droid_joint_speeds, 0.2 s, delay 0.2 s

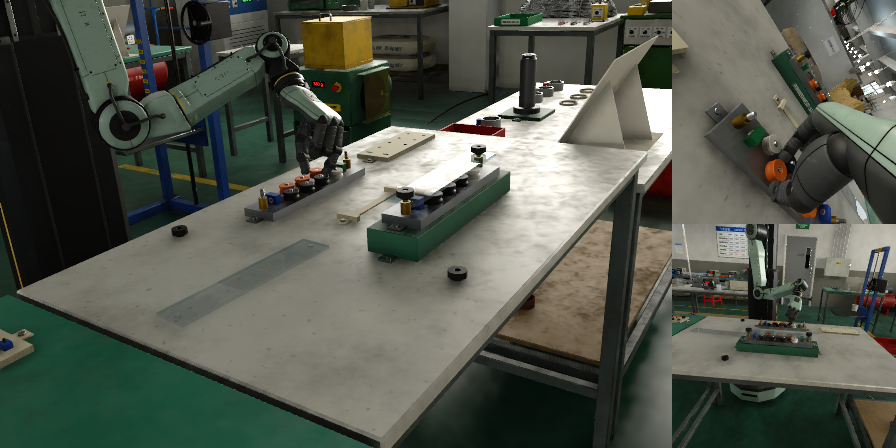R joints -68 2 110 -45 -102 42, 364 310 40, 8 -32 -94, 99 10 5, 16, tips 17 31 148, 21 78 150, 8 54 76, -13 51 68. Torso joints 655. Base. Camera 1269 -639 435, -63 69 -37, 76 65 -6

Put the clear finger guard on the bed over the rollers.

[0.01, 0.02, 0.07, -0.01, -0.06, -0.07, 0.82, 0.000, 0.005, 0.000, 0.000, 0.000, 0.000, 0.000, -0.003, 0.015, 0.000, -0.005, 0.013, 0.000, 0.000, 0.000, 0.00]
